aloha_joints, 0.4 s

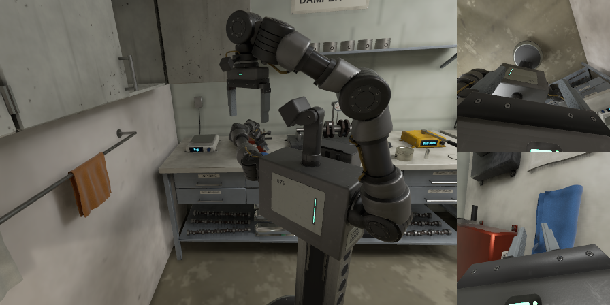R joints 73 119 123 47 38 22 121, -526 -717 979, -66 -3 -75, 38 84 -37, 32. L joints 166 -7 -122 52 18 115 -106, 314 -40 1469, 0 0 -100, 0 -100 0, 110. Torso joints 679. Camera 764 424 1611, -59 -73 -36, -76 64 -6
[2.903, -0.125, -2.136, 0.916, 0.322, 2.011, -1.844, 1.00, 1.275, 2.070, 2.147, 0.819, 0.664, 0.382, 2.118, 0.29, 0.679]

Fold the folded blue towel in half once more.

[2.903, -0.124, -2.136, 0.917, 0.322, 2.011, -1.844, 1.00, 1.266, 2.067, 2.052, 0.936, 0.767, 0.143, 1.788, 0.29, 0.679]
